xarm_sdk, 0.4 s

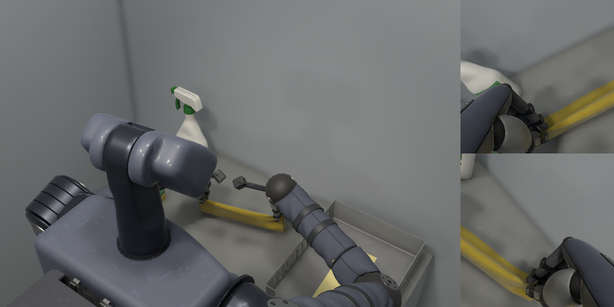R 565 63 880, 1 4 -100, 94 34 3, 0, tips 15 37 125, 21 50 126, 4 48 126, -12 47 121, -28 50 109. L 504 260 882, 3 -3 -100, -95 -31 -2, 0, tips 15 -37 125, 21 -50 126, 4 -49 126, -13 -47 121, -28 -49 110. Camera -337 -444 1943, 62 45 -64, 59 -81 -1
right.set_servo_cartesian([564.5, 63.5, 880.4, 178.6, -2.2, 109.9])
right.set_gripper_position(0)
right.move_thumb(15.0, 37.3, 125.3)
right.move_index(21.2, 49.9, 125.5)
right.move_middle(3.8, 48.2, 125.6)
right.move_ring(-12.1, 46.5, 121.5)
right.move_little(-28.1, 49.6, 108.7)
left.set_servo_cartesian([503.6, 260.3, 881.5, -178.8, -2.1, -72.2])
left.set_gripper_position(0)
left.move_thumb(14.8, -37.5, 125.3)
left.move_index(21.2, -50.4, 125.7)
left.move_middle(4.0, -48.7, 126.2)
left.move_ring(-12.7, -46.6, 121.4)
left.move_little(-28.0, -49.2, 109.5)

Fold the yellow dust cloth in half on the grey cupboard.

right.set_servo_cartesian([628.5, 85.3, 938.9, 178.5, -2.2, 109.9])
right.move_thumb(16.0, 49.4, 121.3)
right.move_index(20.6, 43.8, 123.7)
right.move_middle(4.5, 45.0, 124.6)
right.move_little(-27.9, 49.4, 108.7)
left.set_servo_cartesian([567.3, 282.1, 939.5, -178.8, -2.1, -72.2])
left.move_thumb(15.5, -50.0, 121.5)
left.move_index(20.3, -42.6, 122.7)
left.move_middle(4.4, -44.7, 124.3)
left.move_ring(-12.7, -46.5, 121.4)
left.move_little(-27.9, -49.2, 109.5)
